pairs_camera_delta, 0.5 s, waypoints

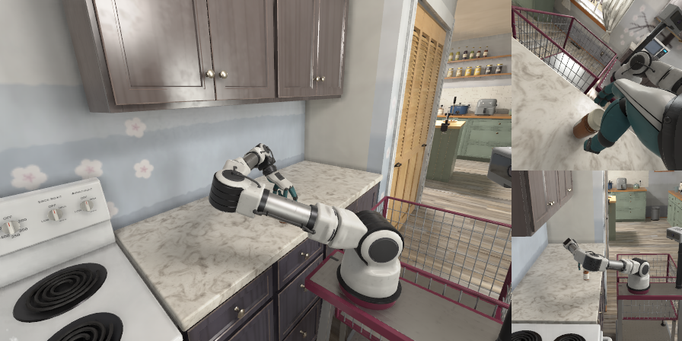R 124 138 1003, 4 95 30, 78 16 -61, 77, tips 12 1 124, 25 92 125, 8 94 125, -10 41 62. Camera 531, -4 -95 -30

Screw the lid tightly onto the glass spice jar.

position x=+0 y=-25 z=-11 grip=-1 thumb thumb_x=+3 thumb_y=+0 thumb_z=+1 index index_x=-1 index_y=+0 index_z=+0 middle middle_x=-1 middle_y=-1 middle_z=+0 ring ring_x=+0 ring_y=-1 ring_z=+4
